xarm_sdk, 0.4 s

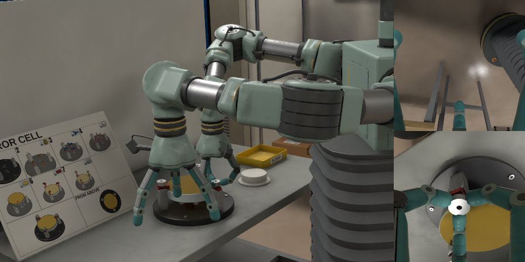R 444 -132 90, 0 0 -100, 99 -15 0, 20, tips 0 -19 132, 17 8 132, -15 9 132. L 536 285 213, 0 0 -100, 0 -100 0, 142, tips 0 82 147, 71 -41 147, -71 -41 147. Base. Camera 491 1294 647, 0 -96 -27, -100 2 -6
right.set_servo_cartesian([444.3, -131.6, 89.5, -180.0, -0.2, 81.6])
right.set_gripper_position(121)
right.move_thumb(0.0, -18.8, 131.5)
right.move_index(16.5, 7.8, 132.4)
right.move_middle(-15.0, 8.5, 131.7)
left.set_servo_cartesian([535.5, 285.1, 212.7, 179.9, 0.1, 0.0])
left.set_gripper_position(850)
left.move_thumb(0.0, 82.0, 146.6)
left.move_index(71.1, -41.1, 146.5)
left.move_middle(-71.1, -41.0, 146.5)
base.move(0.0, 0.0, 0.0)

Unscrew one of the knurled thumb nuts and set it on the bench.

right.set_servo_cartesian([443.6, -131.4, 90.6, -179.9, -0.2, 120.0])
right.set_gripper_position(130)
right.move_thumb(0.0, -20.7, 131.6)
right.move_index(17.9, 8.0, 132.6)
right.move_middle(-15.9, 8.7, 131.8)
left.set_servo_cartesian([535.2, 285.1, 212.9, 180.0, 0.2, 0.0])
base.move(-0.2, -0.1, 0.0)
